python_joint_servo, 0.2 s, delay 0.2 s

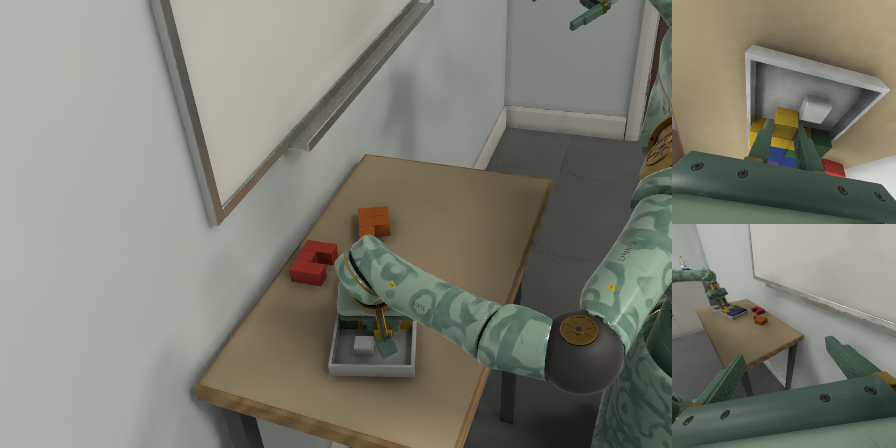R joints 2 51 55 122 -89 93 -78, 428 -377 1017, 60 75 -28, 80 -55 26, 110. L joints 55 74 -41 98 125 -90 -29, 516 393 791, 14 -40 -91, 95 33 0, 28. Torso joints 174. Base. Camera 147 1124 1600, 41 -69 -59, -90 -43 -11
right.servo_j([0.034, 0.896, 0.954, 2.130, -1.550, 1.625, -1.362])
right.gripper.move(0.110)
left.servo_j([0.962, 1.300, -0.713, 1.709, 2.177, -1.566, -0.512])
left.gripper.move(0.028)
torso.move(0.174)
base.move(0.000, 0.000, 0.000)

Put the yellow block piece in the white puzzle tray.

left.servo_j([0.957, 1.301, -0.714, 1.709, 2.176, -1.561, -0.516])
left.gripper.move(0.055)
